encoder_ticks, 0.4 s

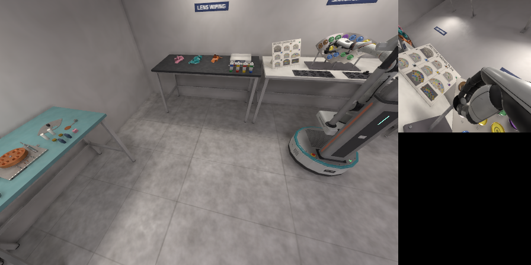R joints -2 -6 99 68 38 -102, 696 179 1066, 64 30 -71, 51 53 68, 13, tips 22 49 176, 34 84 178, 9 84 177, -14 60 80, -31 59 72. Torso joints 203. Base. Camera -1325 1146 1618, 65 21 -73, 25 -97 -6
2025,1984,3171,2824,2480,884,13,22,49,176,34,84,178,9,84,177,-14,60,80,-31,59,72,203,0,0,2048

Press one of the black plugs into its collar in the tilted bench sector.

2053,2054,3154,3042,2486,658,0,25,71,168,31,72,174,8,74,173,-14,60,80,-31,59,72,203,0,0,2048
